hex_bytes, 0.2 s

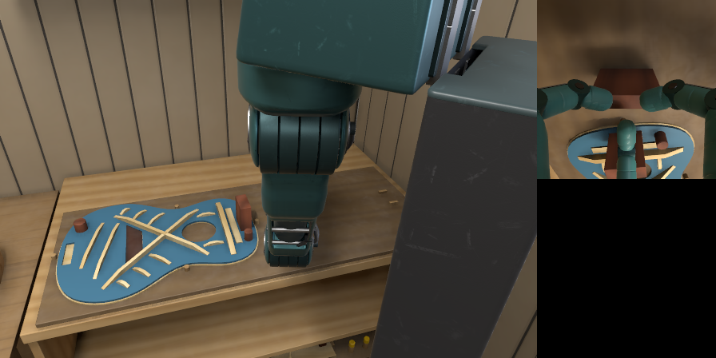R 74 563 856, 0 100 0, -37 0 -93, 28, tips 0 -23 137, 19 11 136, -19 11 137. Base. Camera 665, 0 52 85, 100 0 0

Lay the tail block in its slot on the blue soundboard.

7F780682B800800800B848007E680081380D8007E6806800800800800
